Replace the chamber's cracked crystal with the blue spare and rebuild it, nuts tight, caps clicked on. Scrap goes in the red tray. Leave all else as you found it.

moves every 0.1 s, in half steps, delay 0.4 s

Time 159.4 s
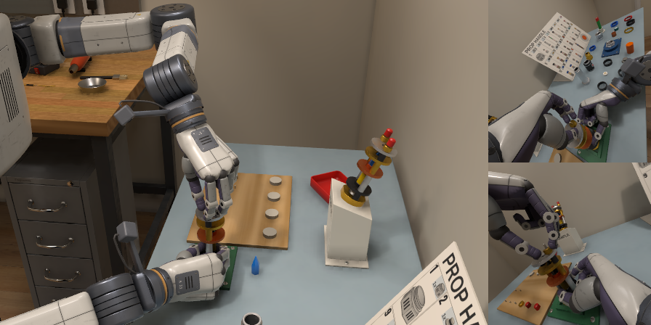C530 R483653437515536592599488489007t522531624i517563625m506543572r490540564l479539558e380639355 L482627434501600499449501586015t514468624i524438625m506438625r490459563l479461557e460581538

L506504499500600500500e501524432
L505504497500608500500
L504504495500604500500e492486392
L504506495501596502500t500497500i499503500m500503500e481468388
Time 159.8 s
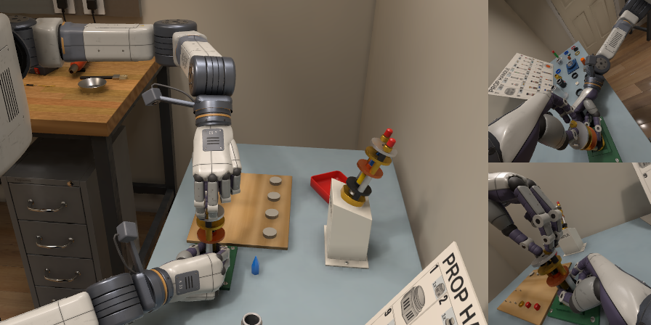C530 R483653437515536592599488489007t522531624i517563625m506543572r490540564l479539558e380639355 L482628434500600498508502600015t515469624i524438625m506438625r490460566l479461559e460590535

L506504499500578500500t500496500i499505500m500505500
L506506499500558500500
L506508499500536500500t500498500i500505500m500505500
Lt500501500i500505500m501500500
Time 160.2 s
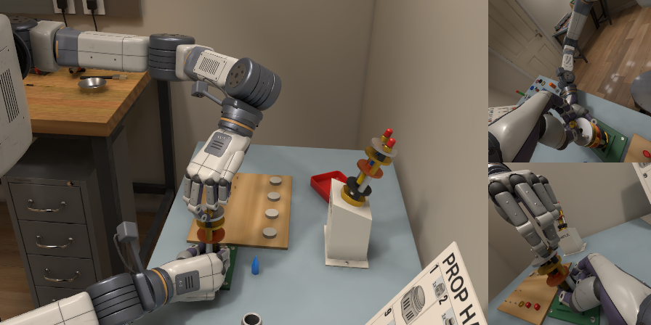C530 R483653437515536592599488489007t522531624i517563625m506543572r490540564l479539558e380639355 L482628434498600499571502570014t515468624i524439625m506438625r490460566l478461560e459589515

L506504499502492499500t500496499i500501499m500501499e505496515
L505504502502474499500t500491497i499503498m500502498r500500498l501500498e516500546
L505504502500454500500t500490497i499502498m500503498r500500497
L504504500500438500500i499504499m500504499l501500497e522506592
